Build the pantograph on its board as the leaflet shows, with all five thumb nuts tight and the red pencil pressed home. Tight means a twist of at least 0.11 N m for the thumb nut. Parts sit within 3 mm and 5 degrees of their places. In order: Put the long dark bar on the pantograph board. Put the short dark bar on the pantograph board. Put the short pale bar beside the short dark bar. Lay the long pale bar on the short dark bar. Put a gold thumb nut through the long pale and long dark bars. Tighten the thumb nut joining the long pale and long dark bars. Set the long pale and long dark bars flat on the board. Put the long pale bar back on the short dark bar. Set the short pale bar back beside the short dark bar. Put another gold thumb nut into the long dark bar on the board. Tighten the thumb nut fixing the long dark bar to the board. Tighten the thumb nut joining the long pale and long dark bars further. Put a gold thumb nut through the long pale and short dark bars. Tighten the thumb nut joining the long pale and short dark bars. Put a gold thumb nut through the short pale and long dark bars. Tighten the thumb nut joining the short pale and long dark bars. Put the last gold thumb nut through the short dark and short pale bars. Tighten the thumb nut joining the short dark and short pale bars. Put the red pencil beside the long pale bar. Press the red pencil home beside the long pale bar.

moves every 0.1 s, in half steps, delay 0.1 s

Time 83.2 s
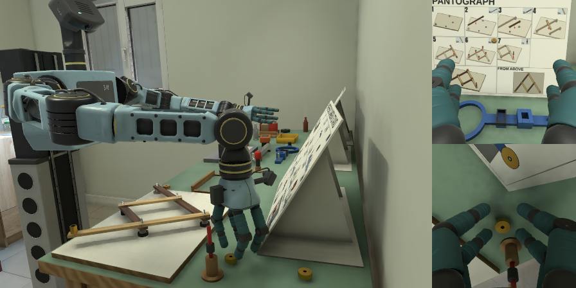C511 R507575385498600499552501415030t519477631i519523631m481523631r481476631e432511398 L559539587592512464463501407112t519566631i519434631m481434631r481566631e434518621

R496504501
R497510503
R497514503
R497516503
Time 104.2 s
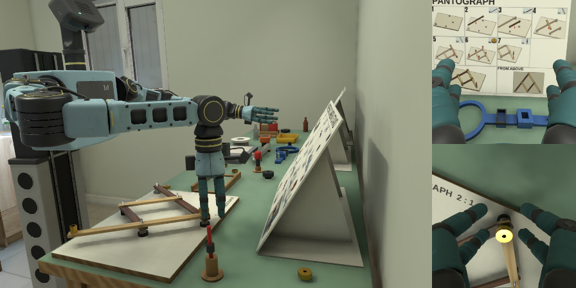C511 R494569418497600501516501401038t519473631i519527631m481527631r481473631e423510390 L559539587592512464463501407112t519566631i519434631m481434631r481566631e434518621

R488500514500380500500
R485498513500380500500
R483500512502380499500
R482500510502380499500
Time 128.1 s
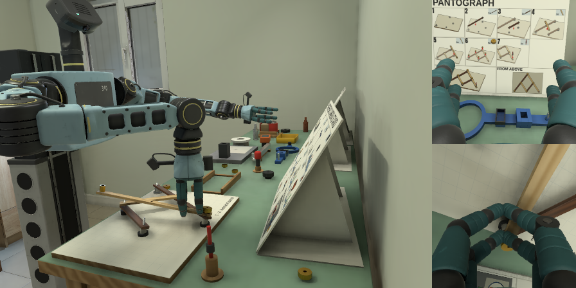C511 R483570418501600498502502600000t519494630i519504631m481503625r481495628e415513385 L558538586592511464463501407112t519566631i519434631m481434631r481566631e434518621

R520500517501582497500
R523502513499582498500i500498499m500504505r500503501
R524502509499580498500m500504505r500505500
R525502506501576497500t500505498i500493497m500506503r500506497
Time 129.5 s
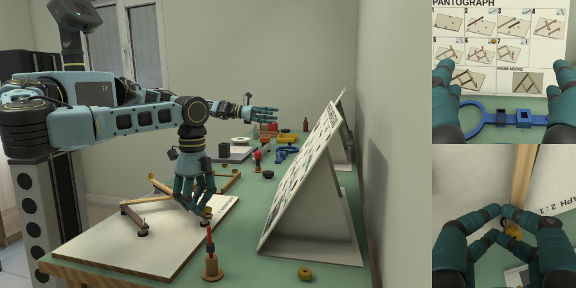C511 R486569421500600497572502569003t519486630i519505628m481496622r481485631e417514387 L558538586592512464463501407112t519566631i519434631m481434631r481566631e434518621

Ri500526503m500541509
Ri500527504m500545509
Ri500528504m500548508 L505504503500500500500
Ri500529504m500552507
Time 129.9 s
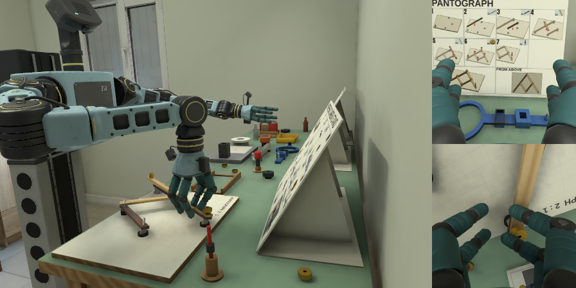C511 R485569419500600497572502569024t519474631i519514627m481504623r481474631e417514387 L558538586592511464463501407112t519566631i519434631m481434631r481566631e434518621

Ri500530504m500555505
Ri500532504m500559504
Ri500533503m500562502
Ri500534503m500562502 L508508504
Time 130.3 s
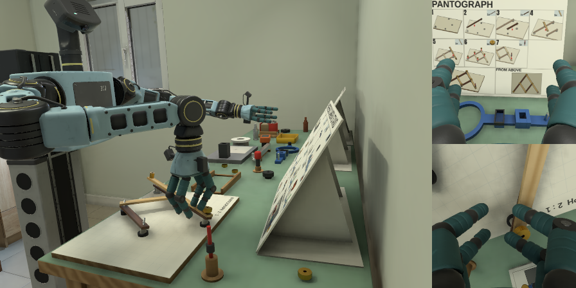C511 R485569419500600497573502569027t519474631i519518628m481508624r481474631e416514386 L558537586592511464463502407112t519566631i519434631m481434631r481566631e435518621

R521508518502496499500i500535503
Ri500537502m500561501
Ri500538502
R523510520502490499500i500539501
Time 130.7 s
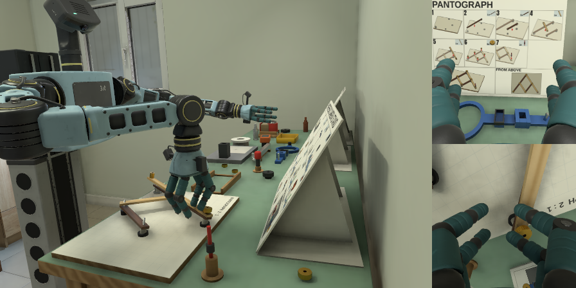C511 R484569418500600496573502568029t519474631i519519629m481510626r481474631e416514386 L557537586592511464463502407112t519566631i519434631m481434631r481566631e434518621

R522510516502456499500i500540501
R518512511502418499500i500541500
R515512506503388501500i500540500
R508510499503376501500i500490500
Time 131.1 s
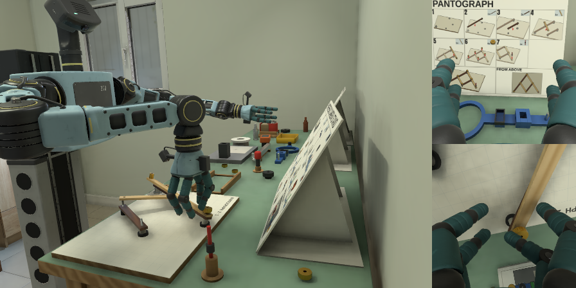C511 R485569418502600497554502584062t519474631i519552631m481507624r481474631e416514386 L558538586593511464463502407112t519566631i519434631m481434631r481566631e434518621

R508508499503370501500i500473501e500492500
R509508501501370502500i500472500
R511510503498368501500i500468499
R516512499496370499500i500474498
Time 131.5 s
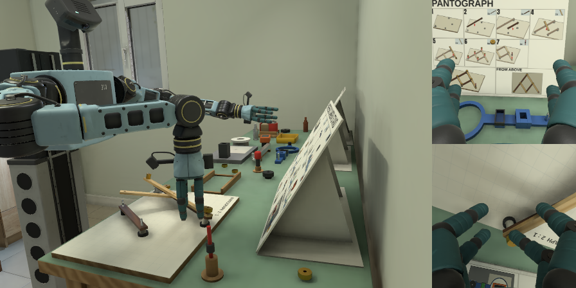C511 R485569417503600501486500599048t519474631i519538632m481536632r481474631e414512385 L558538586593511464463502407112t519566631i519434631m481434631r481566631e434518621

R511502488497374499500i500492499m500490500
R507498483499376498500i500500501m500467503
R507498483499378498500i500503501m500460502
R513504487497378499500m500464499
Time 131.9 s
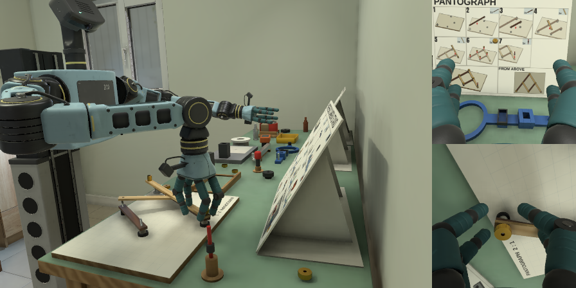C511 R487569416502600502423500564034t519474631i519524631m481547631r481474631e416512386 L559538587593511464463501407112t519566631i519434631m481434631r481566631e434518622

R518506490497378499500m500474497
R520500496499378498500m500494500
R517496501499378498500m500504501
R516498503499378498500
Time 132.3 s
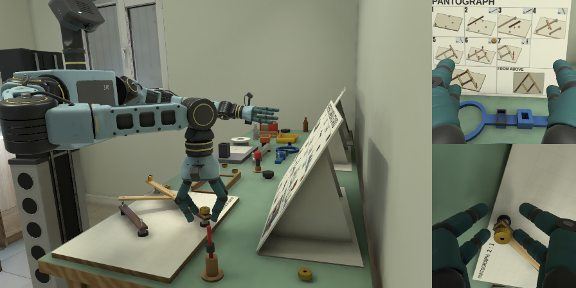C511 R489570414501600503400501498035t519474631i519526631m481520630r481474631e417512387 L559539586592512464463501407112t519566631i519434631m481434631r481566631e434518621

R517498507499378498500
R516500510499378498500
R514498512500378500500
R511498515500378500500m500501500e516492510
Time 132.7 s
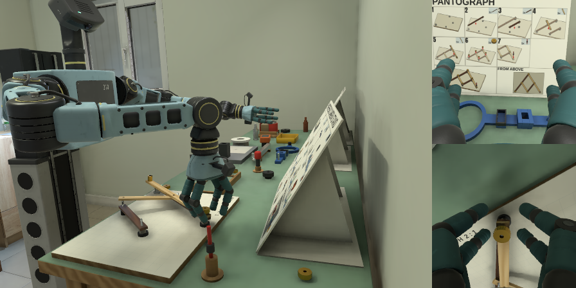C511 R492570414499600503426501433035t519474631i519526631m481525631r481474631e420512389 L559539587592512464463501407112t519566631i519434631m481434631r481566631e434518621

R507498516500378500500
R503500516501378497500
R499500517502378499500
R497500518502380499500
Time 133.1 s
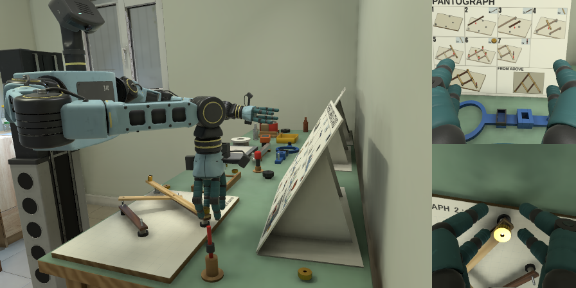C511 R493570417498600502488501401035t519474631i519526631m481526631r481474631e422511390 L559539587592512464463501407112t519566631i519434631m481434631r481566631e434518621

R494500519500380500500
R491500518500380500500
R483502514500378500500
R476502510500376500500
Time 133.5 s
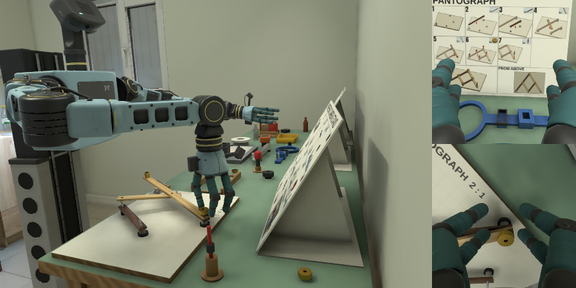C511 R495570420498600500547501412035t519474631i519526631m481526631r481474631e423510391 L560539587592512464463501407112t519566631i519434631m481434631r481566631e434518621

R468504500499376503500r500500501
R463504491497376503500r500499501
R462506479497376503500
R470504486500382500500r500495501
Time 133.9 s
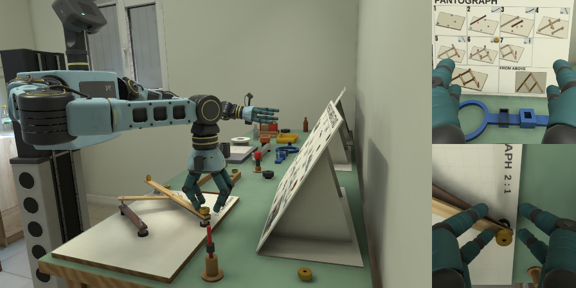C511 R492569423498600498596501472035t519474631i519526631m481526631r481478630e422510390 L559539587592511463463501407112t519566631i519434631m481434631r481566631e434518622

R484506497499416503500r500496501
R492506501499454503500t499494501
Rt499493502r500499500
R495506497500496500500t499492502
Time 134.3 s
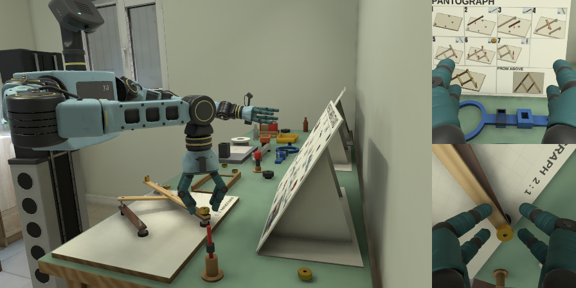C511 R490569422499600497599502517031t519479630i519526631m481526631r481474631e420510388 L559539587592512464463501407112t519566631i519434631m481434631r481566631e434518621

Rt499491502
Rr500501500
Rt500491502
R496510495t500490502
R494512496t500501501i500495500m500496500r500505500
